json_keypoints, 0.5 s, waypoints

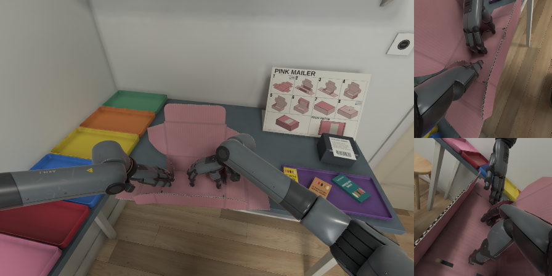R 560 83 798, 1 1 -100, 4 100 1, 80, tips 17 -3 124, 28 93 125, 6 95 124, -17 95 121. L 473 270 817, -19 14 -97, -81 54 24, 28, tips 58 -103 74, 33 -142 97, 6 -153 102, -22 -144 97. Base. Head 9 41. Camera 130 12 1399, 74 11 -66, 15 -99 0
{"right": {"points": [558.8, 82.1, 917.9, 557.5, 33.3, 797.4, 561.8, 133.3, 798.4], "thumb": [16.9, -2.6, 123.9], "index": [27.8, 92.9, 125.3], "middle": [5.6, 95.1, 123.9], "ring": [-16.9, 94.5, 121.3]}, "left": {"points": [496.1, 253.4, 933.5, 453.5, 282.6, 822.6, 492.5, 256.6, 811.2], "thumb": [58.0, -103.2, 74.2], "index": [33.3, -142.5, 96.8], "middle": [5.6, -153.3, 101.5], "ring": [-21.9, -144.0, 97.1]}, "base": [0.0, 0.0, 0.000], "head": [0.150, 0.720]}

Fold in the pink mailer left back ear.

{"right": {"points": [559.6, 81.1, 903.4, 557.5, 37.8, 783.7, 561.2, 123.1, 783.2], "thumb": [16.9, 5.3, 124.8], "index": [28.0, 90.6, 125.6], "middle": [5.6, 93.8, 124.7], "ring": [-16.5, 94.7, 121.3]}, "left": {"points": [482.2, 296.4, 930.3, 443.2, 323.7, 817.7, 481.9, 297.6, 808.0], "thumb": [57.9, -103.6, 74.4], "index": [33.4, -142.2, 96.3], "middle": [5.6, -154.7, 99.3], "ring": [-22.0, -144.2, 97.0]}, "base": [0.0, 0.0, 0.001], "head": [0.151, 0.720]}
